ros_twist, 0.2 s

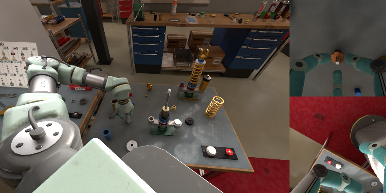R 336 -381 1129, 0 0 -100, -58 82 0, 71, tips 0 29 102, 44 25 147, -44 26 146. L 335 375 786, 0 0 -100, -54 84 0, 29, tips 0 23 147, 20 -11 147, -19 -12 147. Base. Head 38 46. Camera 88 49 1374, 55 42 -72, 61 -79 0

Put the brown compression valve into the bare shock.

right_twist: {linear: {x: 0.000, y: 0.000, z: 0.000}, angular: {x: 0.00, y: 0.00, z: 0.00}}
right_gripper: {position: 0.071}
right_thumb: {thumb_x: 0.000, thumb_y: 0.000, thumb_z: 0.000}
right_index: {index_x: 0.000, index_y: 0.000, index_z: 0.000}
right_middle: {middle_x: 0.000, middle_y: 0.000, middle_z: 0.000}
left_twist: {linear: {x: -0.002, y: 0.000, z: -0.038}, angular: {x: 0.00, y: 0.00, z: 0.00}}
left_gripper: {position: 0.030}
left_thumb: {thumb_x: 0.000, thumb_y: 0.000, thumb_z: 0.000}
left_index: {index_x: 0.000, index_y: 0.000, index_z: 0.000}
left_middle: {middle_x: 0.000, middle_y: 0.000, middle_z: 0.000}
cmd_vel: {linear: {x: 0.000, y: 0.000}, angular: {z: 0.00}}
head: {pan: 0.00, tilt: 0.00}
